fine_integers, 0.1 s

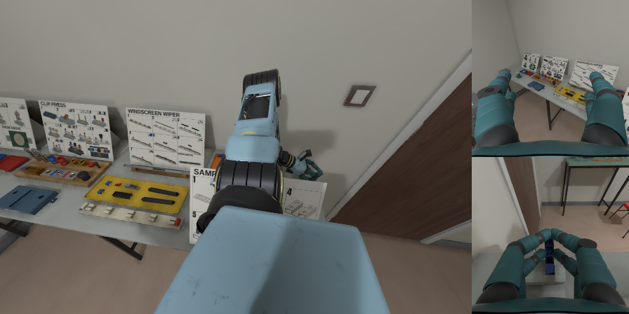R -209 -586 100, -91 -2 -42, -2 100 0, 0, tips 19 -4 130, 19 6 130, -19 11 131, -19 -14 131. L 454 140 517, 62 -78 -7, -78 -62 -6, 112, tips 19 66 131, 19 -66 131, -19 -66 131, -19 66 131. Base. Head -80 44. Camera 65 -82 640, 13 -71 -70, -98 -18 0
-20862,-58584,9966,180,-19996,100,0,1860,-382,12995,1857,594,13049,-1857,1070,13076,-1857,-1401,13086,45369,13951,51683,17482,-9073,16723,11170,1856,6607,13106,1857,-6612,13103,-1857,-6612,13103,-1857,6608,13104,0,0,0,-13941,7687

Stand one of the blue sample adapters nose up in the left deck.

-20807,-58560,9601,234,-19489,116,0,1860,1478,11908,1857,-2318,11096,-1857,-1984,11203,-1857,1721,11298,45383,13966,51675,17488,-9073,16724,11170,1856,6612,13103,1857,-6616,13100,-1857,-6616,13100,-1857,6616,13100,-1,1,-1,-13934,7687
